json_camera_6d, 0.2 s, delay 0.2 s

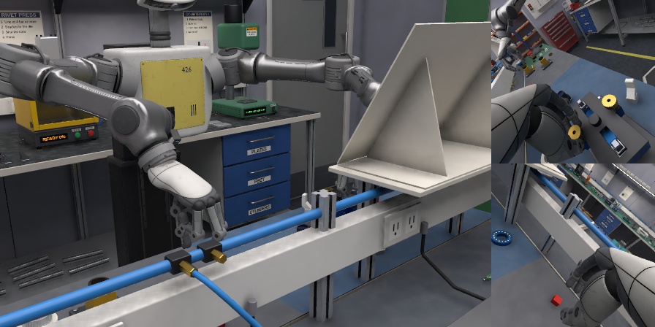R -80 136 839, 2 96 28, 84 14 -53, 32, tips 15 26 134, 26 75 136, 7 75 136, -11 43 71. L 266 81 1210, 1 96 27, 88 -14 46, 17, tips 16 -34 134, 26 -68 135, 6 -67 135, -11 -47 60. Camera 501, -2 -96 -27
{"right": {"position": [-0.080, 0.136, 0.839], "rotation": [0.543, -0.242, 0.804, 0.840, 0.135, -0.526], "gripper": 0.032, "thumb": [0.015, 0.026, 0.134], "index": [0.026, 0.075, 0.136], "middle": [0.007, 0.075, 0.136], "ring": [-0.011, 0.043, 0.071]}, "left": {"position": [0.266, 0.081, 1.210], "rotation": [-0.477, -0.231, 0.848, 0.879, -0.142, 0.456], "gripper": 0.017, "thumb": [0.016, -0.034, 0.134], "index": [0.026, -0.068, 0.135], "middle": [0.006, -0.067, 0.135], "ring": [-0.011, -0.047, 0.060]}}

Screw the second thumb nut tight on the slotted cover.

{"right": {"position": [-0.080, 0.136, 0.839], "rotation": [0.543, -0.242, 0.804, 0.840, 0.135, -0.526], "gripper": 0.033, "thumb": [0.015, 0.026, 0.134], "index": [0.026, 0.075, 0.135], "middle": [0.007, 0.075, 0.136], "ring": [-0.011, 0.043, 0.071]}, "left": {"position": [0.267, 0.080, 1.209], "rotation": [-0.647, -0.199, 0.736, 0.763, -0.192, 0.618], "gripper": 0.020, "thumb": [0.016, -0.033, 0.134], "index": [0.026, -0.070, 0.135], "middle": [0.006, -0.069, 0.135], "ring": [-0.011, -0.047, 0.060]}}
